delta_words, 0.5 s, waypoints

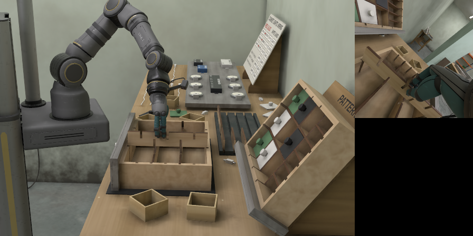R -38 476 1266, 4 100 -7, -7 -7 -100, 0, tips 12 33 104, 18 44 106, 2 45 105. Base. Camera 593, 0 32 95, 100 -1 0

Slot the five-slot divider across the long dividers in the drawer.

R down 12t506538475i497470481m502486492
